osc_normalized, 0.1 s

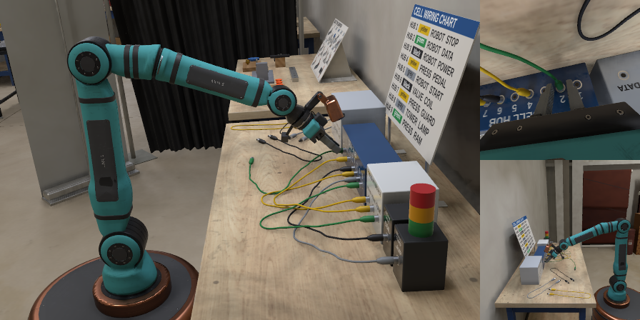R 749 91 61, 70 6 -71, -9 100 0, 26. Base. Camera 674 -1350 608, -14 92 -37, 99 12 -8

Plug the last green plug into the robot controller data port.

[-0.027, -0.002, 0.042, 0.000, 0.000, 0.000, 0.54, 0.000, 0.000, 0.000]
